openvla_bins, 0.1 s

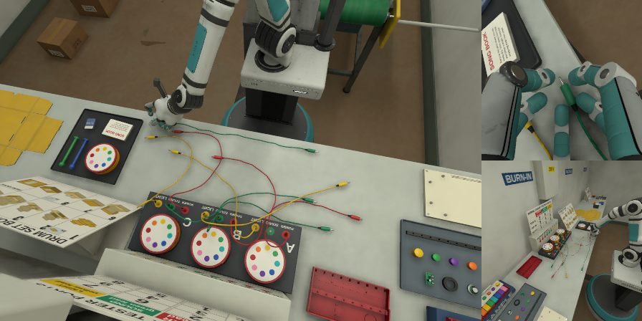R -315 -164 950, -64 12 76, 72 43 54, 35, tips 0 -26 147, 25 -8 146, 15 21 146, -15 21 147, -25 -8 146. Base. Camera 819, -6 -39 -92

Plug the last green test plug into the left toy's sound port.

128 128 128 128 128 128 58 128 128 128 128 128 128 128 128 128 128 128 128 128 128 128 128 128 128
